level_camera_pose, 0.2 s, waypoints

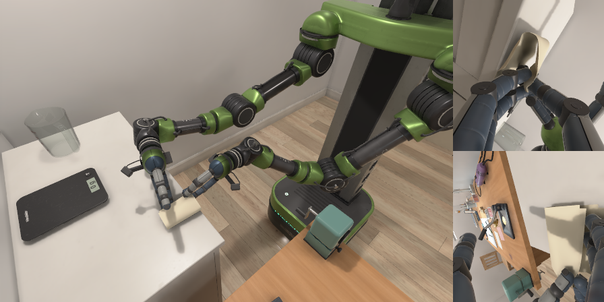R -158 512 350, 32 58 -75, -22 82 53, 126, tips 0 -75 146, 12 74 146, -12 74 147. L -110 546 411, -77 36 -52, -6 -86 -51, 0, tips 0 6 147, 12 -5 148, -12 -5 147. Camera 1366, 0 68 73, 100 1 0
R461628337532558425478582553126t500500500i500500500m500500500 L472636353423536448494414449000t500500500i500500500m500500500

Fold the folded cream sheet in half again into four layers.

R461629337533557425478582553126i500503498m500503499 L471640355426546450468412466000t500492497i500508496m500506498
